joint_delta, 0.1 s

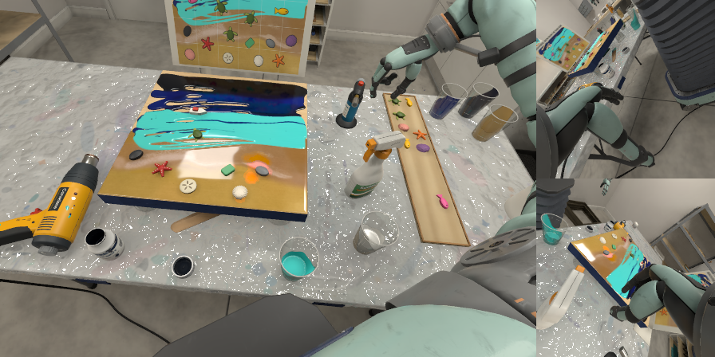R joints 18 75 14 90 145 -115 -17, 415 -453 277, 1 1 -100, 43 90 1, 17, tips 13 18 104, 13 61 105, 5 36 63. L joints -21 68 21 90 139 -99 -53, 270 517 101, -7 -3 -100, -41 91 0, 81, tips 13 16 100, 18 -95 101, 3 -95 102. Torso joints 256. Base. Head -25 50. Camera 117 -32 611, 49 -27 -83, -42 -91 5

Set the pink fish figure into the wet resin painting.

R437526553442549454443501t500500500i500500500m500500500 Lt500500500i500500500 B500500500 E501500
